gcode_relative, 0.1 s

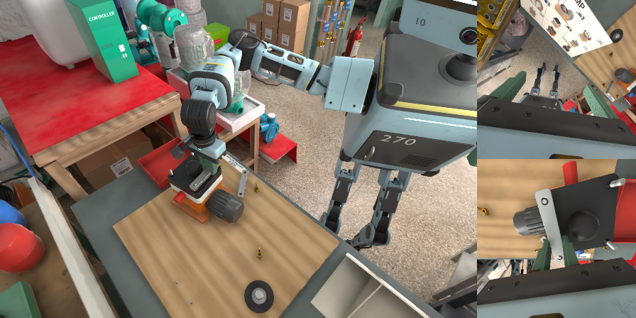R 340 -593 189, 0 1 -100, -30 -96 -1, 21. L 432 -21 479, 0 0 -100, 0 -100 0, 110. Base. Camera 782 -348 772, -64 -22 -74, -28 96 -3

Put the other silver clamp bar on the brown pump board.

T1 G91 G1 X-0.2 Y4.1 Z9.5 A0.0 B0.0 C0.0 S0.2
